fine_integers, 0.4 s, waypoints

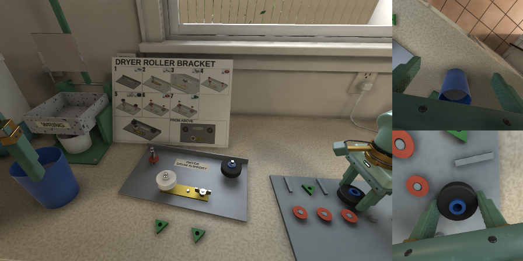R 311 -489 932, 0 0 -100, 93 -36 -1, 57. L 416 201 1125, 0 0 -100, 0 100 0, 110. Base. Head -18 36. Camera 173 -27 1330, 77 -25 -59, -31 -95 0
31076,-48870,93238,-25864,-17732,8,5676,41650,20115,112526,14,-31414,4,11000,0,0,0,-3154,6295

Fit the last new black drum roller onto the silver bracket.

31335,-48546,97515,-25826,-17799,-1,4672,41651,20118,112528,16,-31418,7,11000,1,1,0,-3154,6299
